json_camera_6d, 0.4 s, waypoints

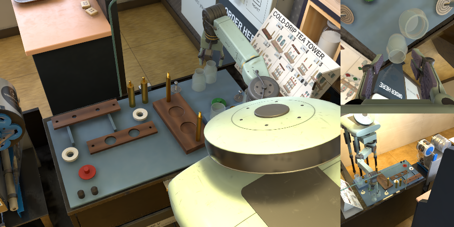R 168 -216 1537, 5 54 84, -96 -21 19, 64. Base. Camera 1111, 0 -67 -74
{"arm": {"position": [0.168, -0.216, 1.537], "rotation": [-0.276, 0.817, -0.506, -0.960, -0.209, 0.186], "gripper": 0.064}, "base": [0.000, 0.000, 0.000]}

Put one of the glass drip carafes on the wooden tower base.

{"arm": {"position": [0.168, -0.210, 1.544], "rotation": [-0.276, 0.817, -0.506, -0.960, -0.210, 0.185], "gripper": 0.064}, "base": [0.000, 0.000, 0.000]}
